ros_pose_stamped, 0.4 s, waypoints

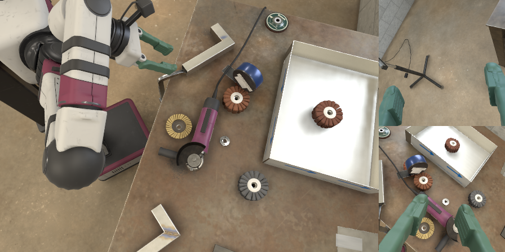R 301 -305 471, 67 -26 -70, -31 -95 5, 36. L 304 299 481, 71 26 -66, 3 -94 -34, 100. Camera 181 -614 1000, 16 26 -95, 88 -48 2
right_pose: {position: {x: 0.3012, y: -0.3048, z: 0.4707}, orientation: {x: 0.912, y: -0.136, z: 0.377, w: 0.083}}
right_gripper: {position: 0.0357}
left_pose: {position: {x: 0.3036, y: 0.2988, z: 0.4810}, orientation: {x: -0.909, y: 0.052, z: -0.379, w: 0.167}}
left_gripper: {position: 0.1000}

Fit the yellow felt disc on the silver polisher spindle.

right_pose: {position: {x: 0.3401, y: -0.3343, z: 0.3152}, orientation: {x: 0.949, y: -0.128, z: 0.280, w: 0.073}}
right_gripper: {position: 0.0356}
left_pose: {position: {x: 0.3031, y: 0.2989, z: 0.4811}, orientation: {x: -0.909, y: 0.051, z: -0.378, w: 0.167}}
